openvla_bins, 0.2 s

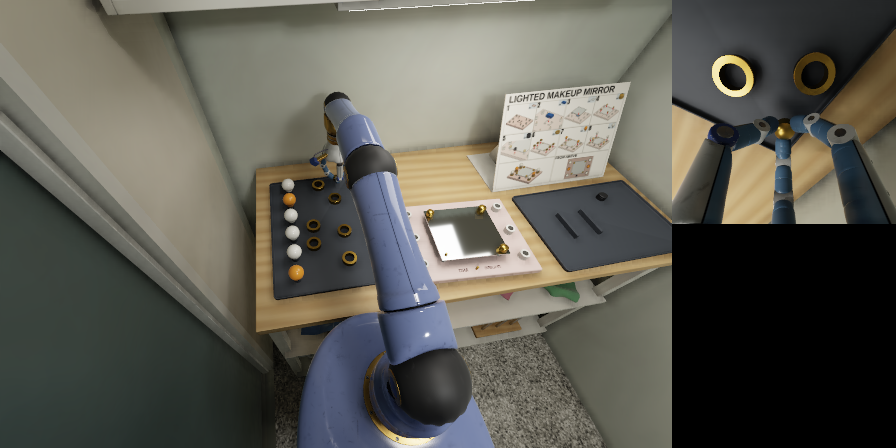R 2 -159 952, -1 60 80, -21 -78 58, 15, tips 0 -15 146, 14 8 146, -14 7 146. Base. Camera 707, 0 -60 -80

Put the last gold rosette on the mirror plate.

128 126 125 128 128 128 1 128 128 128 128 128 128 128 128 128 128 128 128
